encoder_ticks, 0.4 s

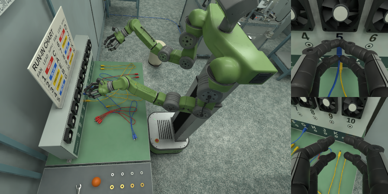R joints 33 -16 84 51 71 -96 74, 618 -351 220, 78 28 -56, 34 -94 0, 15, tips 18 -16 146, 18 16 146, -18 16 146, -18 -16 146. L joints -22 -13 75 41 -19 -48 136, 717 35 166, 93 0 -38, 0 -100 0, 0, tips 18 4 145, 18 -5 146, -18 -8 146, -18 7 146. Torso joints 702. Base. Camera 473 593 941, -13 -55 -82, -99 7 11
2425,1865,3005,2623,2861,953,2885,15,18,-16,146,18,16,146,-18,16,146,-18,-16,146,1800,1904,2901,2512,1835,1502,3593,0,18,4,145,18,-5,146,-18,-8,146,-18,7,146,702,0,0,2048

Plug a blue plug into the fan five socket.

2423,1873,3000,2617,2857,956,2884,16,18,-16,146,18,16,146,-18,16,146,-18,-16,147,1811,1965,2865,2475,1835,1522,3583,0,18,-26,123,18,38,110,-18,36,110,-18,-35,110,702,0,0,2048
